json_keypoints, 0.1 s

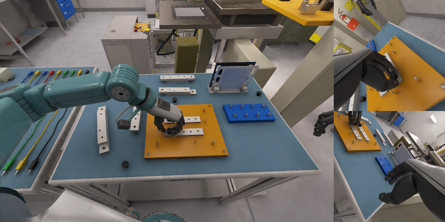R 449 -318 138, 3 2 -100, 71 71 3, 35, tips 15 22 124, 24 72 126, 6 72 125. L 406 94 46, 3 -2 -100, -34 94 -3, 22, tips 15 -28 124, 24 -66 125, 7 -64 126. Base. Head 18 50. Camera 162 24 446, 61 20 -77, 31 -95 0
{"right": {"points": [445.5, -320.4, 258.2, 429.0, -337.2, 137.4, 468.0, -298.2, 139.2], "thumb": [15.1, 21.9, 124.3], "index": [24.1, 72.2, 125.6], "middle": [6.3, 71.9, 125.2]}, "left": {"points": [402.3, 96.2, 166.4, 399.3, 114.0, 45.9, 413.6, 74.7, 47.0], "thumb": [15.2, -28.3, 124.4], "index": [24.2, -66.0, 125.4], "middle": [6.8, -64.3, 125.5]}, "base": [0.0, 0.0, 0.000], "head": [0.313, 0.871]}

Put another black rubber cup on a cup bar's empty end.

{"right": {"points": [445.5, -320.4, 258.3, 428.9, -337.4, 137.4, 468.1, -298.1, 139.3], "thumb": [15.1, 21.2, 124.3], "index": [24.1, 72.5, 125.6], "middle": [6.3, 72.0, 125.2]}, "left": {"points": [405.2, 97.2, 176.4, 401.2, 118.1, 55.8, 417.4, 72.5, 57.1], "thumb": [15.3, -25.1, 124.4], "index": [24.2, -68.0, 125.4], "middle": [6.8, -69.5, 125.6]}, "base": [0.0, -0.3, 0.000]}
